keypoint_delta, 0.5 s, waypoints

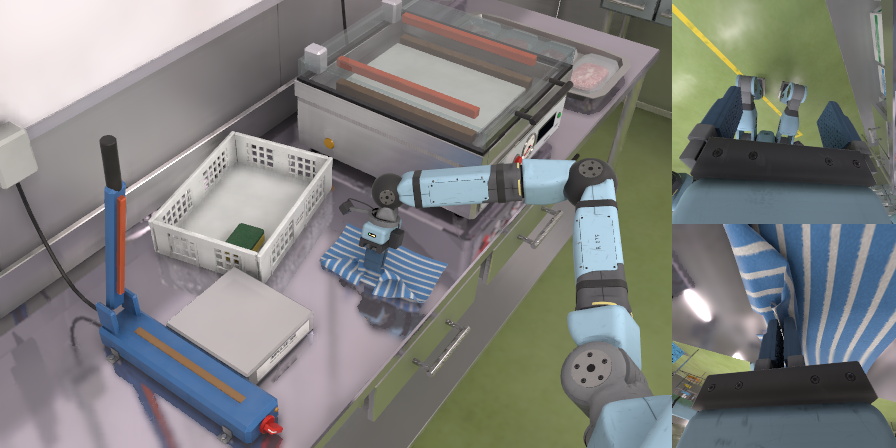R 94 1188 1215, -16 95 -27, 47 31 82, 5. L -30 1041 435, 0 100 0, -15 0 99, 94. Camera 2071, 1 66 75, 100 -1 0

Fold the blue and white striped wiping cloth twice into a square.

R500500500492494486508505514 L500500500
